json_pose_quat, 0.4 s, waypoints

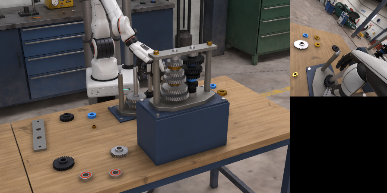R 444 204 955, 0 0 -100, 55 83 0, 65, tips 21 23 177, 33 110 178, 9 110 178, -14 58 93, -30 56 84. Base. Camera 2159 -73 1676, -90 13 -43, 16 99 -2
{"arm": {"position": [0.444, 0.204, 0.955], "rotation": [0.001, 0.289, 0.957, 0.001], "gripper": 0.065, "thumb": [0.021, 0.023, 0.177], "index": [0.033, 0.110, 0.178], "middle": [0.009, 0.110, 0.178], "ring": [-0.014, 0.058, 0.093], "little": [-0.030, 0.056, 0.084]}, "base": [0.000, 0.000, 0.000]}

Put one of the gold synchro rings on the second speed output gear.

{"arm": {"position": [0.443, 0.203, 1.072], "rotation": [0.000, 0.289, 0.957, 0.000], "gripper": 0.066, "middle": [0.009, 0.109, 0.178]}}
